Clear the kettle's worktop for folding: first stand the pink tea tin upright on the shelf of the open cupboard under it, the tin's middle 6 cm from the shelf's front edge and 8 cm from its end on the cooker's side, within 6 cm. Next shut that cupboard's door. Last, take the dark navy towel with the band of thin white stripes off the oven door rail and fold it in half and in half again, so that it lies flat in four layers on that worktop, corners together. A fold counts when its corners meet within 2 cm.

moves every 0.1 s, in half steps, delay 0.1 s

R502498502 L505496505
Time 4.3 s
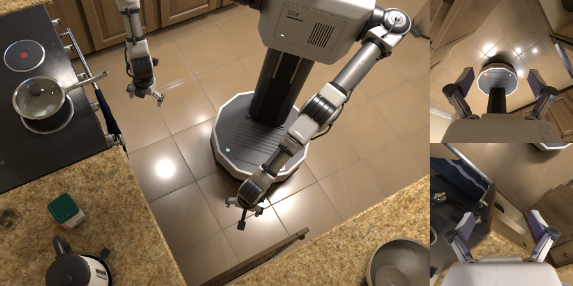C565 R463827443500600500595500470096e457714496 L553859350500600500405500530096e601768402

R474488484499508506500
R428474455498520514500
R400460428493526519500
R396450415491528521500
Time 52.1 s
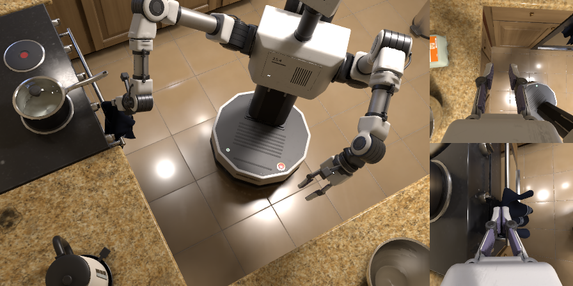C565 R432847451447574541582534546001e468757490 L589780343445579472454500589030e645726433

hold
hold
hold
hold
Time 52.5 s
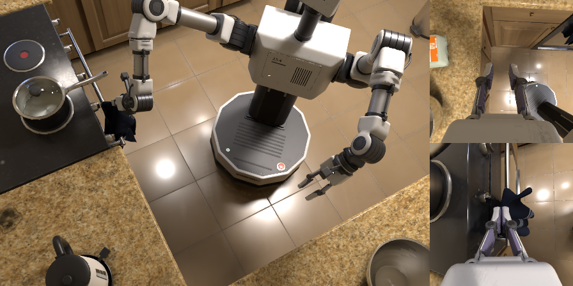C565 R432847451447574541582534546001e468757490 L589780343445579472454500589030e644726433

hold
hold
hold
hold
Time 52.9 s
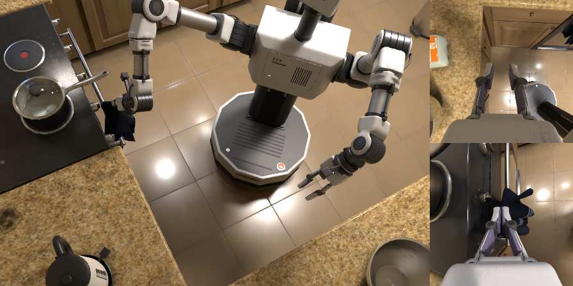C565 R432847451447574541582534546001e468757490 L589780343445579472454500589030e644726433

hold
hold
hold
hold
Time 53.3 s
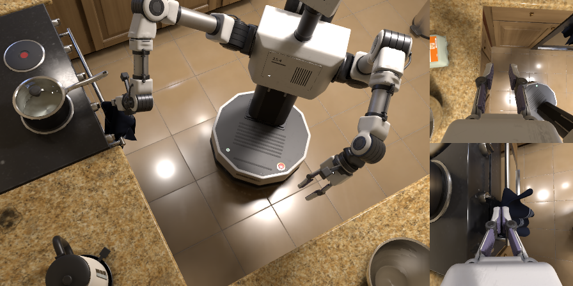C565 R432847451447574541582534546001e468757490 L589780343445579472454500589030e644726433

hold
hold
hold
hold
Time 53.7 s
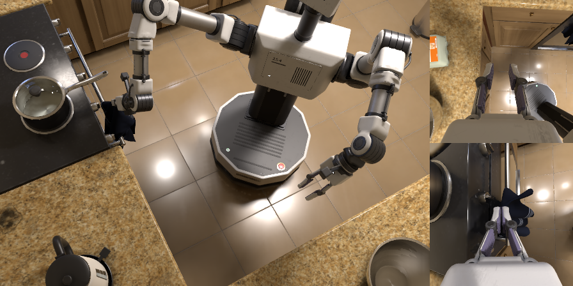C565 R432847451447574541582534546001e468757490 L589780343445579472454500589030e644726433

hold
hold
hold
hold
hold
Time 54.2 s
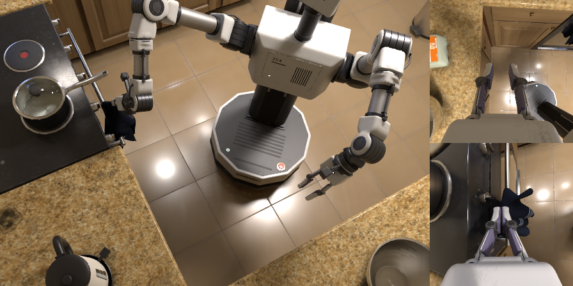C565 R432847451447574541582534546001e468757490 L589780343445579472454500589030e644726433

hold
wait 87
R510482498498498502500 L499504504504498503500
R522464491498496502500 L497512506509496505504
R535444481497494504500 L493526507517494509500
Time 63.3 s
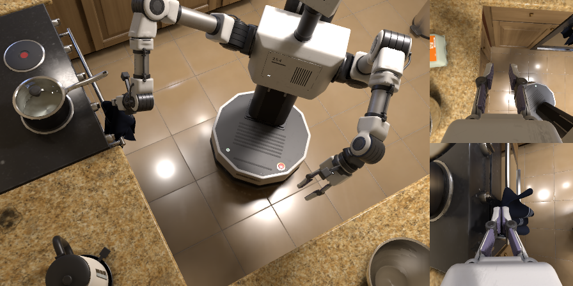C565 R433845451446574540581535546001e469756491 L589781343445579473453498588030e644726433

R547434473499492504500 L491536509524490512505
R554432464500490502500 L486546510532486515500
R557438456500488500500 L482550513536486518503
R562446449500484500500 L479550515538484518500
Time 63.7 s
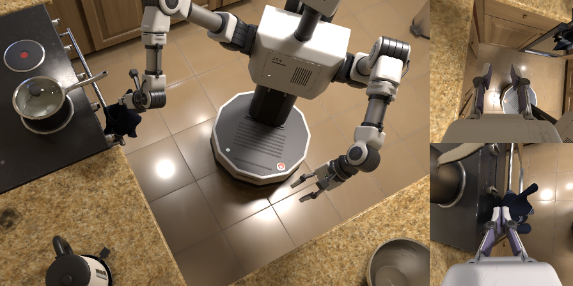C565 R442833444442573536578537551001e479745487 L586789345440578483447477582039e643728429

R566456441500482498500 L481548515540484518503
R569464436501482496500 L484548514540484518500
R569468430499480496500 L484546514538484518503
R560474422496476497500 L484544514538482516500
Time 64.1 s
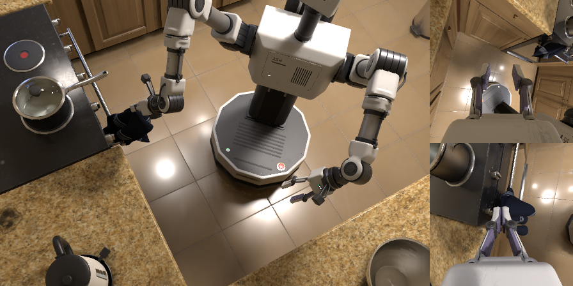C565 R456824432438573529571536561001e498734477 L581799348432573497443450565045e642733422

R545480416494472497500 L483540516540482516504
R520488406490464498500 L484538514540482516500
R502496395484456502500 L484538512538482516503
R497500390481454503500 L484538512538484514500
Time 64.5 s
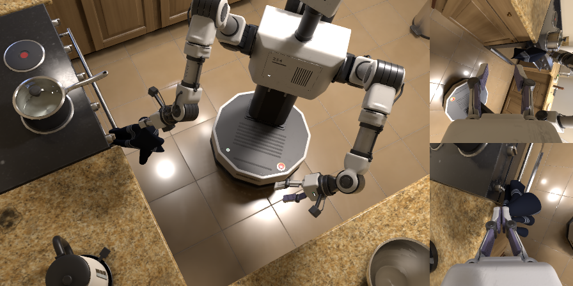C565 R463821413434574513557538573001e515731467 L577808350424565506443429540052e641737415

R501496387481450503500 L484536512540482514503
R509492388483448504500 L486534510540482514500
R519490392485448504500 L489534508538482514503
R527490393487448504500 L491532509538482514500
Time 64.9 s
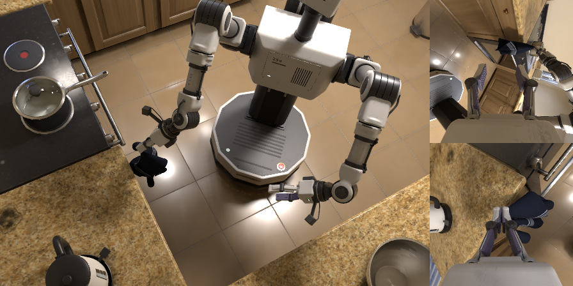C565 R463821390433572482529548583001e518733461 L574816352417554513447416510059e640743409

R534492394487446506500 L491532507540482514504
R542490395489444506500 L491532505540482514500
R550492400491444505500 L493532503539482512503
R559490406491442505500 L493530503539482512500
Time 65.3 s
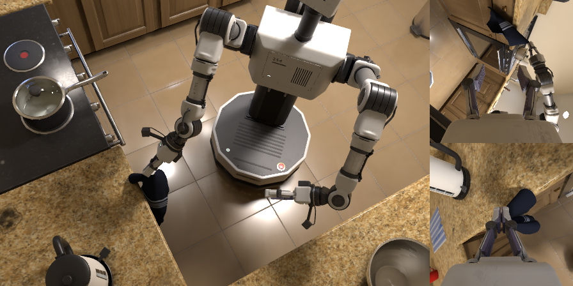C565 R470819368442568454496553585001e521736456 L572823353411542516456413479066e639749403

R566492411491440505500 L495530503541482512503
R576494416493440505500 L496532501541482512500
R581496423495440505500 L498532500538482514504
R586500430495440505500 L498532498538482514500
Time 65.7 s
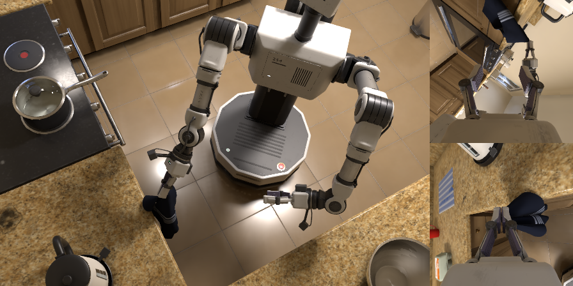C565 R482818352460564435466556576001e524739450 L570829353406531515466419453069e639755398

R590500439497438506500 L501532496539480512503
R593504449499438506500 L501534496539480512500
R595506460499440506500 L503534496539480512503
R598512468501440504500 L505536495539480512500
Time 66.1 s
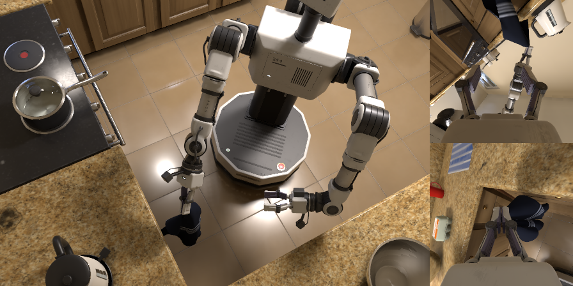C565 R502819338490563423433553552001e528743445 L570837352402518507482436425079e638762394

R601514477501438504500 L507536493538480514504
R599518489503438505500 L509538491538480514500
R595518498503440505500 L511538492538480514503
R592520508504442503500 L513540492538480514500
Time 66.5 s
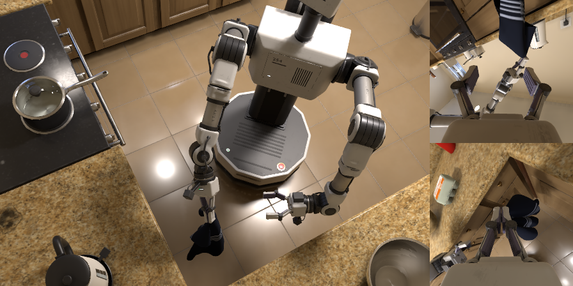C565 R523823333519565426415549521001e531747440 L572845349400508497499459409086e638770389

R583518513504446503500 L515540492536480514503
R570518519504452501500 L517542493535480511500
R557516521506460501500 L517538493533480511500
R546512519504468501500 L513532494527484510500
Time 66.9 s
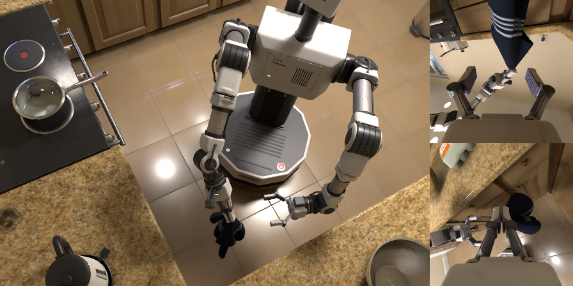C565 R539827335542568439412547492001e534751436 L575854347401502484515485402090e638778386

R534510515504474501500 L510524498519488507500
R524506512502482500500 L508516499514492504500
R515504508500488500500 L504510501508494503503
L502504500504496501500
